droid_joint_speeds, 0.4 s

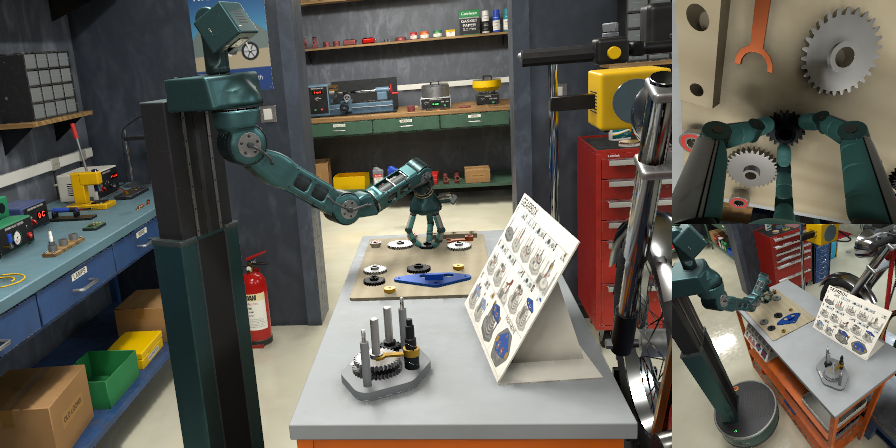R joints -60 45 65 26 -80 139, 328 523 27, 0 0 -100, 22 -97 0, 36, tips 0 -22 150, 24 14 151, -25 14 151. Torso joints 658. Base. Camera 1264 -1414 633, -53 81 -24, 85 53 -9

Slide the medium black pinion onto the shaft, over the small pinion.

[0.00, 0.04, 0.15, -0.01, -0.17, 0.09, 0.86, 0.000, 0.000, 0.000, 0.000, 0.000, 0.000, 0.000, 0.000, 0.000, 0.000, 0.000, 0.000, 0.000]
